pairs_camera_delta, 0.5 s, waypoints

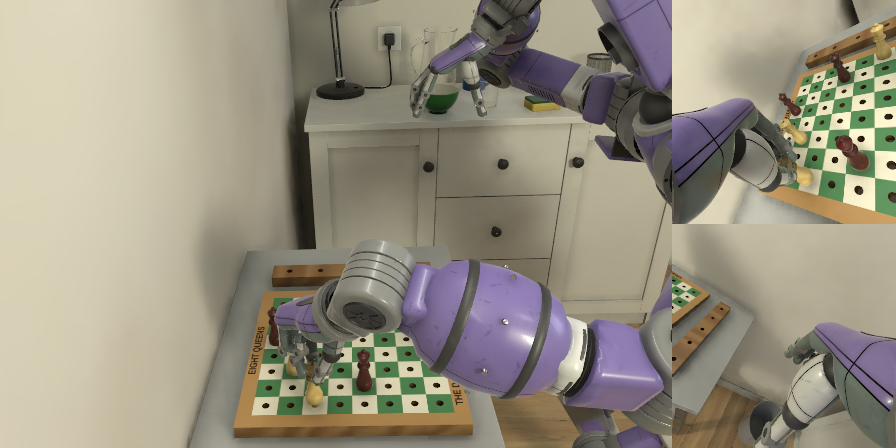R 208 -209 1084, 4 88 47, -99 -2 13, 96, tips 15 -12 123, 21 106 124, 4 106 125, -13 107 122. L -29 180 731, -7 87 48, 61 42 -67, 4, tips 15 -36 125, 24 -55 126, 6 -56 125, -10 -43 56. Base. Camera 581, -4 -88 -47

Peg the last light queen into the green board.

L: position x=+0 y=+4 z=+2 rotation rx=+0.0 ry=+0.0 rz=+0.1 grip=-4 thumb thumb_x=+0 thumb_y=-8 thumb_z=-2 index index_x=-1 index_y=+4 index_z=-1 middle middle_x=+0 middle_y=+5 middle_z=-2 ring ring_x=+0 ring_y=+1 ring_z=+1 | base forward=+0 left=+0 turn_left=+0.0
